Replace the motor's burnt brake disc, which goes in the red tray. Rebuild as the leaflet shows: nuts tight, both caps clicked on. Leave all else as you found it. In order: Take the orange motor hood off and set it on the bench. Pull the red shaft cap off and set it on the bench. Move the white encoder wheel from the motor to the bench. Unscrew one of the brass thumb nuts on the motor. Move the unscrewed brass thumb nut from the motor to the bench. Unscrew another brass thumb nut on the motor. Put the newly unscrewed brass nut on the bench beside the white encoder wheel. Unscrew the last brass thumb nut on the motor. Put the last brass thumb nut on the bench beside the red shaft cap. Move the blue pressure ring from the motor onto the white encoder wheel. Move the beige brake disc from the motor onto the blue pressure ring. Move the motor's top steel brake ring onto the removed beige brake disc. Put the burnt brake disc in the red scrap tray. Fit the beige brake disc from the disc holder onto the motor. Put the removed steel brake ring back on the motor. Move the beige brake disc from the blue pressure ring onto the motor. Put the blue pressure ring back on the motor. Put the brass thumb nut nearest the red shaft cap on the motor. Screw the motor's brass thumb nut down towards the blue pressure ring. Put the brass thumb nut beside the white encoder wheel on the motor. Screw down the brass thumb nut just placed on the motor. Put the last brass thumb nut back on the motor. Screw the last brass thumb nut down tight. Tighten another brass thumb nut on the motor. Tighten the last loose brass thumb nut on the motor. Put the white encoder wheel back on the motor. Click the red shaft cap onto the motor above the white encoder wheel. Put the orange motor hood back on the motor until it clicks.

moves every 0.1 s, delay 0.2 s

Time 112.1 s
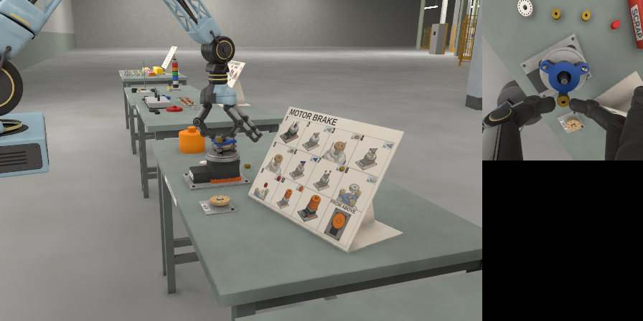C516 R482580589500600500597500477021t500476658i530624657m500521660r470625657e412428546

R500499500m500495500
R500499500t500503501m500500499
Rt500501499m500494497
Rt500507495i500497503m500484491r500497503
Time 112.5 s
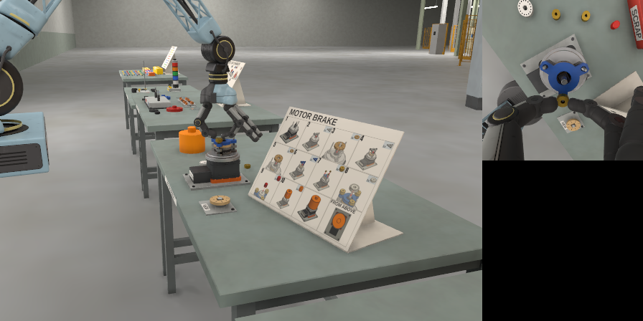C516 R482580589500600500597500477015t500480658i530624657m500518661r470625657e412428546

Rt500514491i500493506m500475485r500493506
Rt500516490i500491507m500473483r500491508
Rt500517489i500490508m500472482r500492506
Ri500493505m500472483r500492506
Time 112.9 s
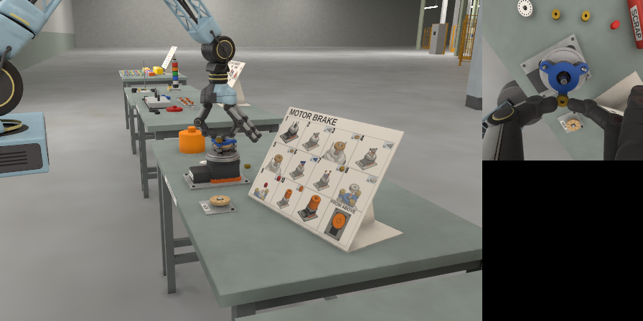C516 R482580589500600500597500477014t500480658i530617664m500518660r470619662e412428546

Rt500518489i500497502r500493505
Ri500498501
Ri500496502
R500500500i500495503r500501499
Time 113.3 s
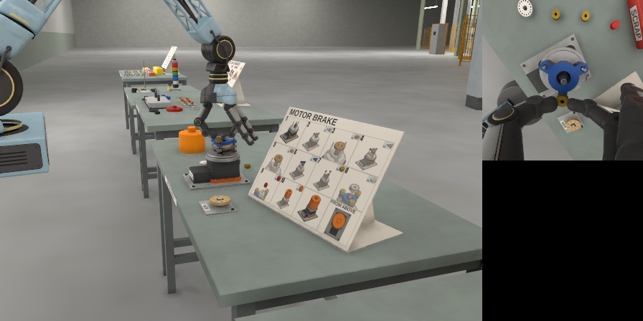C516 R482579589500600500597500477014t500480659i530609669m500518660r470607671e412428546

R500499500i500494503m500472482
R500498500i500494503
R500497500
R500496500i500495502
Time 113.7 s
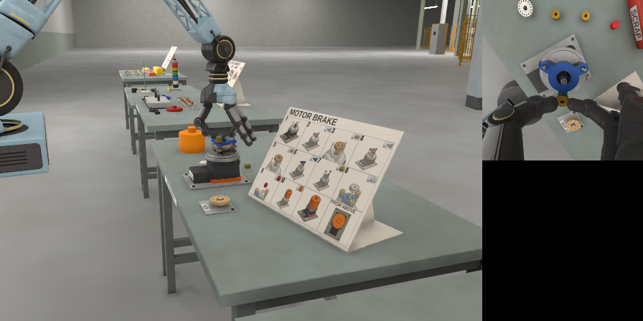C516 R482579589500600500597500477014t500480659i530602673m500518661r470603673e412428546

R500496500t500518488i500495502
R500494500i500495502
R500492500
R500491499
